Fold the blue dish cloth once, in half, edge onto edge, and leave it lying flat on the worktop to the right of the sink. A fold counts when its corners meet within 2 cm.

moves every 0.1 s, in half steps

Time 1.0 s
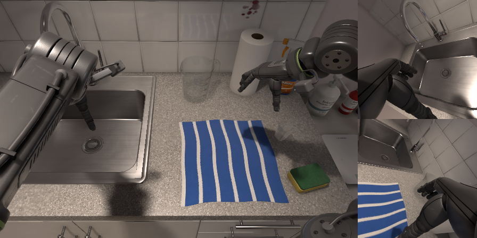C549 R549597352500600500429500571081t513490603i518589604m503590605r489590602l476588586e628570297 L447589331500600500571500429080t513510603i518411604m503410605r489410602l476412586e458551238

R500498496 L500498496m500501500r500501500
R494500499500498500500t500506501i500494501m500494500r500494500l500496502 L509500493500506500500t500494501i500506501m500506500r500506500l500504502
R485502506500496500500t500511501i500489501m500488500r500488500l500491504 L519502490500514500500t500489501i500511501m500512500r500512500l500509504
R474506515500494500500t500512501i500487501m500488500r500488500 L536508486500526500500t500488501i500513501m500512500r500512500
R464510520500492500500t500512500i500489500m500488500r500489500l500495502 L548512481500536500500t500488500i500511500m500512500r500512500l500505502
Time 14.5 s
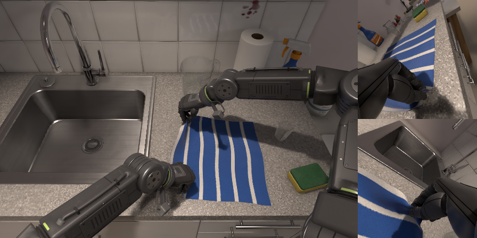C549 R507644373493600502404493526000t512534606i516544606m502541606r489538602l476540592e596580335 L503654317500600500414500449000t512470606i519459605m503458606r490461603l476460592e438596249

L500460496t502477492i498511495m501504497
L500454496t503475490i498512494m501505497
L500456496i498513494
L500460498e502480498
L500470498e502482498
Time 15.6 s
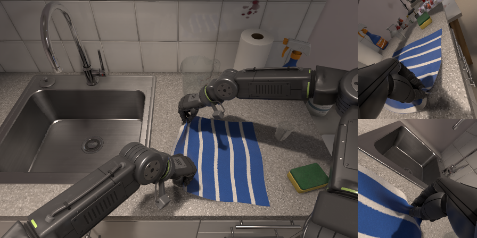C549 R507644373493600502404493526000t512534606i516544606m502541606r489538602l476540592e596580335 L503644317500600500414500449000t511468605i517457606m504458605r490462603l477460592e438590248

R494466497503490510500 L494466495502500496500
R490444497504482517500 L493444493505500492500
R488430497504476521500 L491430491505500491500
R486416498503472525500 L489418489505500489500e485480476
R482410498503470527500 L485410488507500489500e485476474
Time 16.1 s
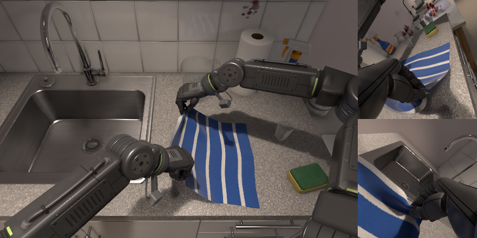C549 R504630373480598502403480510000t512534606i516544606m502541606r489538602l476540592e599584334 L502630316506600504414507449000t511468605i517457606m504458605r490462603l477460592e436588244

R480406498503468528500 L483406488507500489500e485476474
R478404498501468528500 L483404488507500489500e487480476
R478406498499468530500 L481406488508500487500e488482479
R476410499497468530500 L481410488506500487500
R476412499497468530500 L479412490506500487500
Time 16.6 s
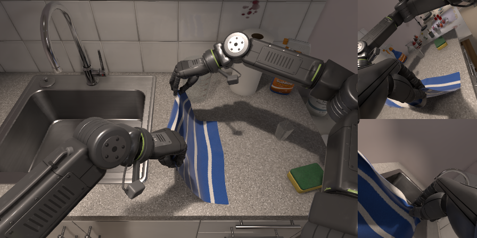C549 R498610373460591494409459488000t512534606i516544606m503541606r489538602l476540592e596585336 L498610314515598509415517450000t511468605i517457606m504458605r490462603l477460592e432583239

R474414499495468528500 L475414491505500489500
R470412499495468528500 L471412493507500489500
R468410498493470525500 L466410494507500491500e499480490
R466412498494478519500 L466412496505500492500e505476494
R468420496 L468420496e509472495
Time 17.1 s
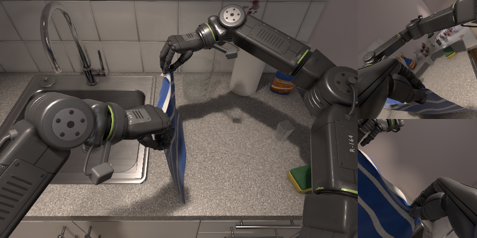C549 R492593373447583482422444472000t512534606i516544606m503541606r489538602l476540592e585584340 L492593314522597513417525451000t511468605i517457606m504458605r490462603l477460592e431579235

R474434497 L474432495
R482448496 L483448494
R500480496 L500480496
R519512496 L521512496
R538538498 L540540499
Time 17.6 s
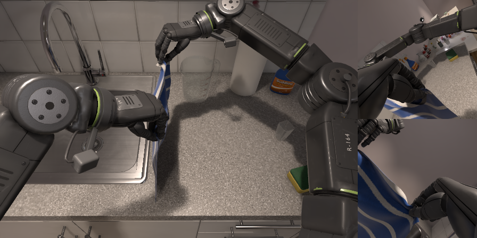C549 R491585373446582480423443472000t512533606i516544606m503541606r489538602l476540592e581582340 L491585314522597513417526451000t511468605i517457606m504458605r490462603l477460592e433576235

R557552498 L557552498
R575552496 L575552498
R591546496 L589546496e519498524
R601538495500502498500 L601540495e529490529
R605534496503504494500 L605534496502500498500e535486532
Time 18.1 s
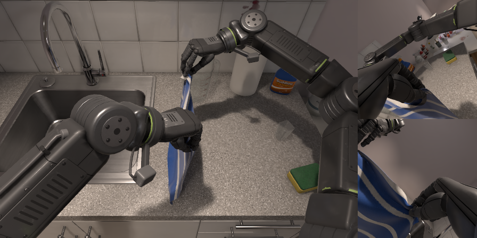C549 R508596373446582481423443472000t512533606i516544606m503541606r489538602l476540592e595589337 L508596314522597513417526451000t511468605i517457606m504458605r490462603l477460592e436576239

R603536496503510490500 L605538496e536490534
R599542495504514486500 L599546495502500496500e538494537
R589558494504520482500 L589558496503500494500e534502534
R579570495504524478500 L579572497503500494500
R565580495505528476500 L565582497505500494500
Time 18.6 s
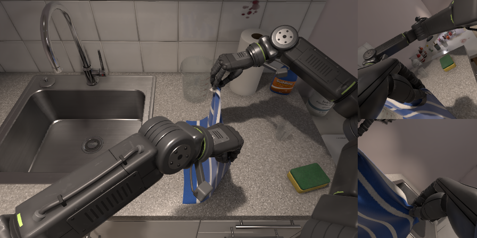C549 R527606373452587489415451481000t512534606i516544606m502541606r489538602l476540592e611599330 L527606314524596514417528451000t511468605i517457606m504458605r490462603l477460592e443575246

R553582496503530474500 L555586496505500494500
R539580494503530472500 L541584495505500492500
R527576495503530472500 L529580495
R511574495501532472500 L511578495500500498500e502546520
R492574495499532472500e505518492 L490576497497500506500e492558515
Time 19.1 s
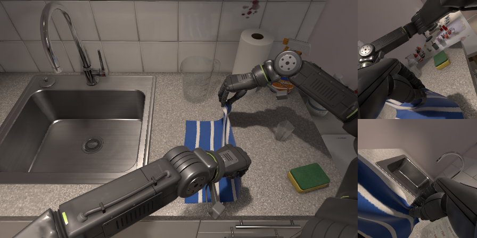C549 R536624374469595500405469501000t512534606i516544606m502541606r489538602l476540592e619608323 L536624314528595516419532452000t511468605i517457606m504458605r490462603l477460592e446581251

R466570494499528474500 L462572498492500513500e483556506
R444562496499526476500i500485494 L436564499490500521500
R432552496498522480500 L422552499487500523500
R430542496498518484500 L422544497488500521500
R436534495498516486500 L432534496490500519500
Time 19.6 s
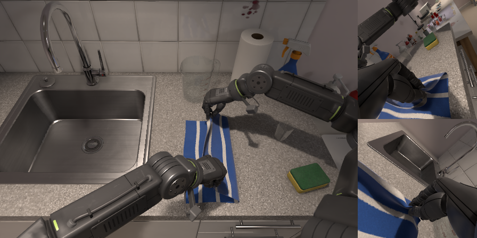C549 R526638373487599502403487520000t514534606i520544606m503540606r489538602l476540592e615603327 L523638314516598509415518450000t511468605i517457606m504458605r490462603l477460592e441590250

R446528494497514488500t501523491m501493496 L442528497492500515500
R456522495499512490500 L452522497492500513500
R466514496499508494500 L462516498495500511500
R478508496500504496500 L476510497
R490502497500502498500
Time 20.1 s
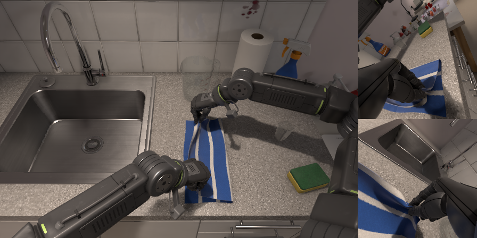C549 R517643373495600501404494527000t514534606i520544606m502539605r489538602l476540592e607597332 L513643314507600504414508449000t511468605i517457606m504458605r490462603l477460592e438592248

hold
hold
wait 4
R510482497502498502500 L510484497500500498500
R521462496502496504500 L521468496503500494500
R534440498501492508500 L535450496505500491500e510478503
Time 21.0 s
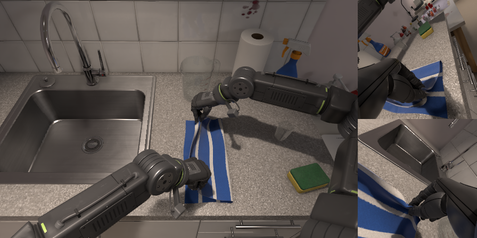C549 R517641373494600502404493527000t514534606i520544606m502539605r489538602l476540592e608597332 L514641314507600504414508449000t511468605i517457606m504458605r490462603l477460592e439591249

R545428497503488510500 L547438495508500487500
R553420498503486512500 L555432496510500485500
R559420497502484514500 L563432495510500481500
R567426497502480516500 L569438496512500479500
R575440496502480518500 L577448495513500477500
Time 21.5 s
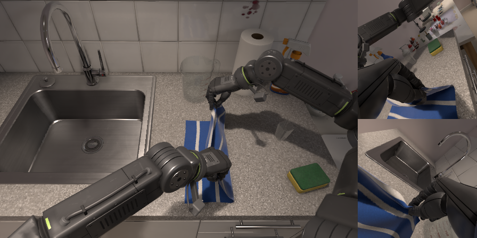C549 R529625373484599503403483517000t514534606i520544606m502539605r489538602l476540592e615604326 L526628314519598511416522450000t511468605i517457606m504458605r490462603l477460592e442586250

R583470497502482516500 L583472495512500481500
R583504497503486512500 L581498495510500485500
R561544499502492504500 L557532496505500492500e529512525
R527570497500500498500 L525556497498500502500e514542522
R482576496497510488500 L480564498493500511500e495560511
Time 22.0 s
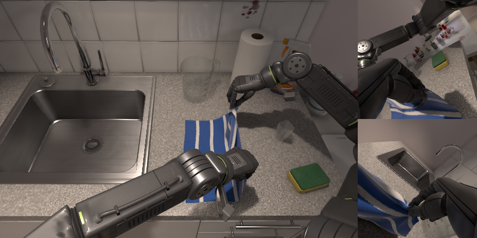C549 R543627374475597503403475508000t514534606i520544606m502539605r489538602l476540592e621614320 L541629314527595516418531452000t511468605i517457606m504458605r490462603l477460592e448586255

R448570496496518481500 L446562498490500519500e484562502
R430554496496520479500 L426552498488500521500e475552491
R424544495498520482500 L424542497488500521500e475536487
R430534494498518486500 L430532498490500519500
R438528495499516488500 L438524497492500517500
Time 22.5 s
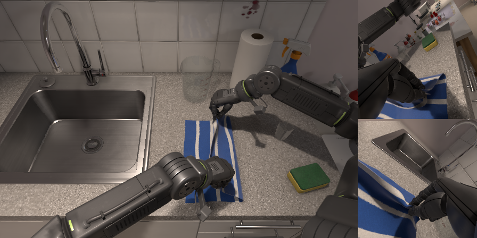C549 R530640373489599502403489521000t514534606i520544606m502539605r489538602l476540592e617607325 L526640314514599508415516450000t511468605i517457606m504458605r490462603l477460592e443596253

R450520496499512490500 L450520496492500513500
R460514496499510492500 L460514497493500511500
R474508495 L476508497
hold
hold
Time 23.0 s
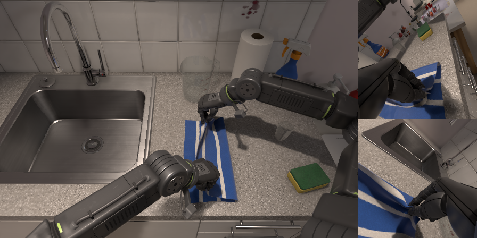C549 R522643373495600501404495528000t514534606i520544606m502539605r489538602l476540592e611600330 L518643314507600503414507449000t511468605i517457606m504458605r490462603l477460592e441597251

hold
R500498498
hold
R498498498 L498498498
R488500499500504498500 L488500497500502502500
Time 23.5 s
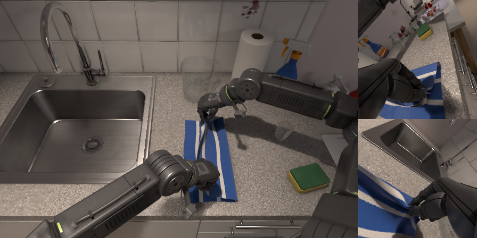C549 R522643373495600501404495528000t514534606i520544606m502539605r489538602l476540592e611600330 L518643314506600503414507449000t511468605i517457606m504458605r490462603l477460592e441597251

R474502501498506496500 L476504497500502504500
R457510505499510494500 L462510496497504508500
R449518506499512494500 L456516495495504508500
R455530505499512494500 L460526496495504508500
R468538502e456466519 L470534497497504506500
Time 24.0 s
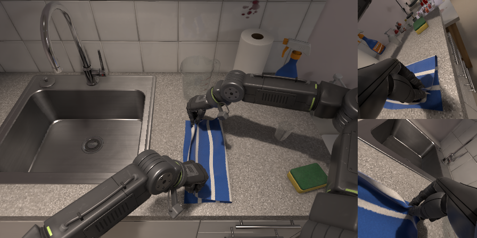C549 R513648375499600500406500535000t514534606i520544606m502539605r489538602l476540592e603593334 L510647314502600501413502451000t511468605i517457606m504458606r490462603l477460592e438599249

R486538502500506498500e470480513 L486536496
R500536500 L498534496
R506530497 L506526497500500502500
R508522497 L508518497
L506510497
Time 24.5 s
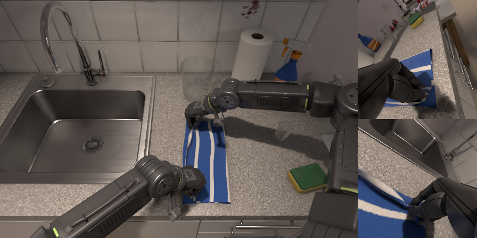C549 R513655375500600500407500537000t514534606i520544606m502539605r489538602l476540592e600592336 L510653314500600500412500452000t511468605i517457606m504458606r490462603l477460592e439602250

R504504496
hold
hold
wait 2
R500502498t500517494i497490496m501499499r499504501l499503501 Lt503483493i500509496m500501498r499496500l499496501
Rt499499499i498506501m500511501r499515502l498514502 Lt502500498i501493500m499489500r499488501l497486502
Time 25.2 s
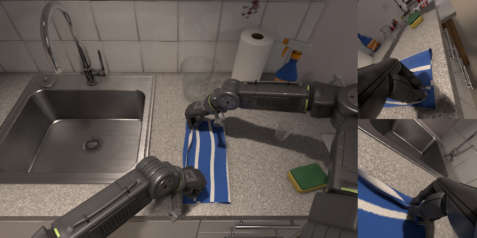C549 R513655375500600500407500537000t514535606i520545606m502540605r489540603l476542592e600592336 L510654314500600500412500452000t511467605i518457606m504456605r489460602l476458593e439602250

Rt499481499i498519500m500523501r498526501l499524501 Lt502517499i500481500m499479500r499478501l499476501
Rt499477499i498521499m501525500r501520500l502523499 Lt501522500i499478500m500482500r500479500l501477499
Rt499478499i498521498m502521499 Li499482500m500486500r501487499
Rt500484498i499515497m502516499r502507499l502507498 Lt500509500i500492500r501491499l502494498
Rt500489498i499510497m502511499 Lm500497500l501497499
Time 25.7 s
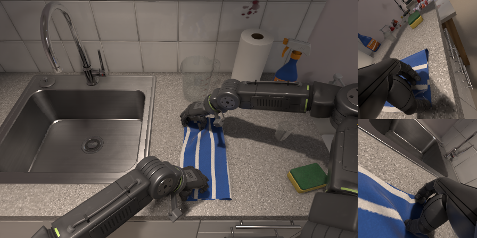C549 R513655375500600500407500537043t513512604i517568605m504567604r489564603l477567592e600592336 L510654314500600500412500452041t512487605i517433606m503434605r490436602l476433592e439602250

Ri500501500r500503499
Rt500502501m500503501r500498499l500498500
Rt500513501i501493502m499497502
Rt501521499i500490501m499494501r500498500
Rt501519497i500490500m499494500
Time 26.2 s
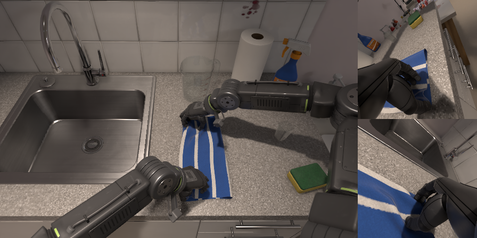C549 R513655375500600500407500537032t513522603i517564605m504568605r490565602l477567592e600592336 L510654314500600500412500452042t513488604i518433606m503433605r490433602l477431592e439602250

R498502498t501513497i500492499m499493499r500497500l500497500
R496500498t499490502i500501500m500497501l500498500
R494500499t499484503i501507501m500502502r500503500l500503500 L498500496
R494500499i501509501
R494500499t500492500m500505501
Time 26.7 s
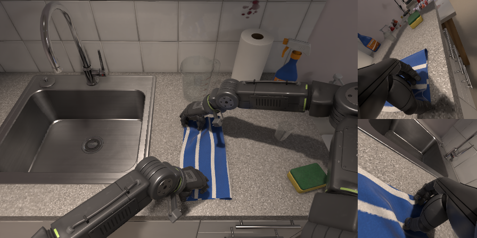C549 R512655376500600500407500537038t513515604i518567606m503564605r490566602l477568592e599591336 L510654313500600500412500452042t513488604i518433606m503433605r490433602l477431592e439602250

R492500501t500495500i500504500 L498498498
R492500501t500496500m500505501e483484504 L498498498
R492500501t500497500i500499500m500505501e483484504
R492500501i500497499e483484504 L498498496
R492500501m500505501 L498498496
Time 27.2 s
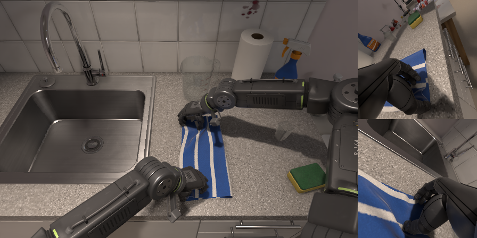C549 R511655376500600500407500537044t512510604i518567605m504566605r490567602l477569592e597589337 L510654313500600500412500452042t513488604i518433606m503433605r490433602l477431592e438602250

R492500501t500500501i500499500
R492500499t500501500 L496500496
R494498499t500502500 L496498496
R494496501 L498494496
R496490502i500499500m499503501 L498488498
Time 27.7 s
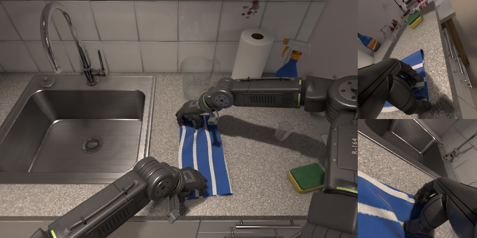C549 R509654377500600500407500537044t513512604i518567605m504569605r490567602l477569592e595588337 L509653313500600500412500452042t513488604i518433606m503433605r490433602l477431592e438602249

R498482502m499502501 L498480498
R500468500 L496470496e496480496
R504456500m500498500 L495458493
R508448501m501497499 L493450491
R510448501m501497499 L489448491
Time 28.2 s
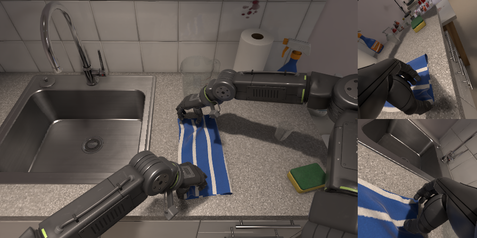C549 R510647378500600500407500537043t513512604i518566605m503568606r490567602l477569592e596586337 L508646313500600500412500452042t513488604i518433606m503433605r490433602l477431592e437598248

R510452499 L489454491
R510462497 L489464491
R508476497 L493478493
hold
hold
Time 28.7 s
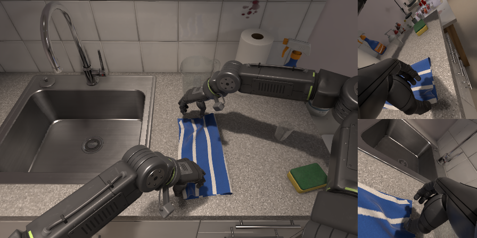C549 R512641378500600500407500537043t513512604i518566605m504567605r490567602l477569592e598586335 L506640312500600500412500452042t513488604i518433606m503433605r490433602l477431592e436595247

hold
R521510460 L496510500
R539522426 L492524501
R544534414 L492538501
R536542428 L494546501
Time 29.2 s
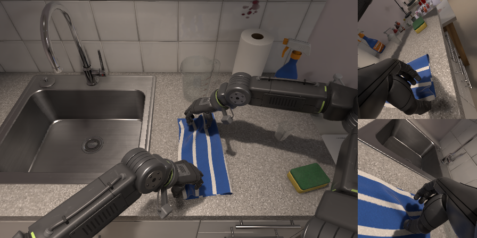C549 R517645368499600501407499537043t513512604i518566605m504567605r490567602l477569592e607592332 L505644312500600500412500452042t513488604i518433606m503433605r490433602l477431592e436597247

R522544452 L494550501e500526502
R511544473e515532494 L494548499e504522502
R504536486 L498538498e502516502
R503528492 L500530496e502514502
R502514496 L500518496
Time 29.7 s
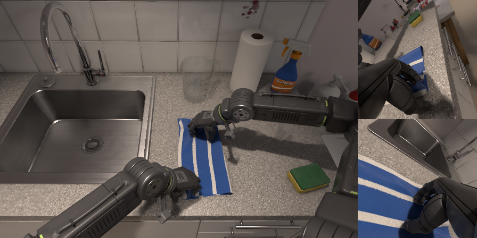C549 R519654363500600500407500537043t513512604i518566605m504567605r490567602l477569592e611599330 L505653313500600500412500452042t513488604i518433606m503433605r490433602l477431592e436602247

R500506496
R500496496 L500498498
R500484498 L500482498
R500462498 L500462498
R498442502 L502444496
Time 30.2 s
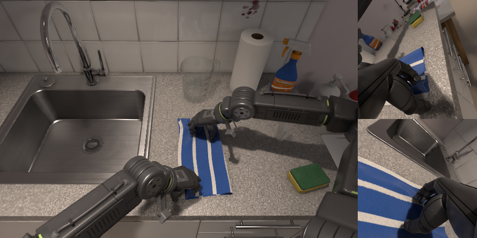C549 R519651364500600500407500537043t513512604i518566605m504567605r490567602l477569592e611599330 L505650313500600500412500452042t513488604i518433606m503433605r490433602l477431592e435601247

R491420511 L504422496
R481402526 L508404497e510448503
R471392539 L512392497
R467392547 L516392498
R469400547 L516402498
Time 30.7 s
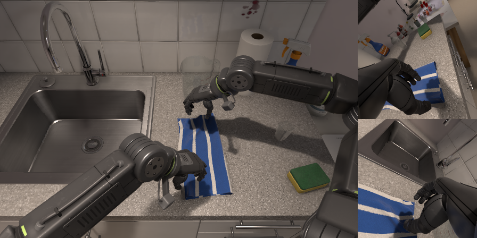C549 R515630371500600500407500537043t513512604i518566605m504567605r490567602l477569592e605588332 L507630313500600500412500452042t513488604i518433606m503433605r490433602l477431592e437591247

R471414541 L514418498
R481444526 L510448497
L504474496
L502492496
hold
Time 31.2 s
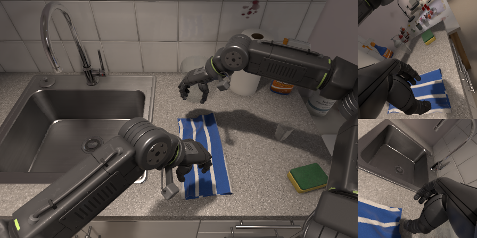C549 R511621376500600500407500537043t513512604i518566605m504567605r490567602l477569592e599580333 L508621313500600500412500452042t513488604i518433606m503433605r490433602l477431592e439586247

R500498498
hold
hold
hold
hold
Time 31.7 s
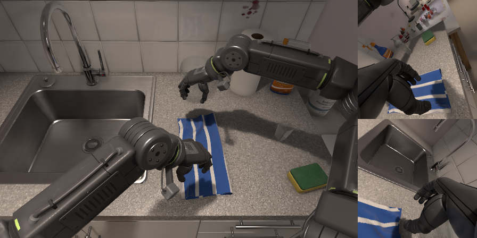C549 R511621376500600500407500537043t513512604i518566605m504567605r490567602l477569592e599580333 L509621313500600500412500452042t513488604i518433606m503433605r490433602l477431592e439586248

hold
hold
hold
hold
hold
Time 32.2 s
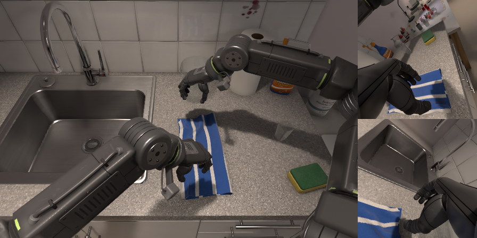C549 R511621376500600500407500537043t513512604i518566605m504567605r490567602l477569592e599580333 L509621313500600500412500452042t513488604i518433606m503433605r490433602l477431592e439586248

done
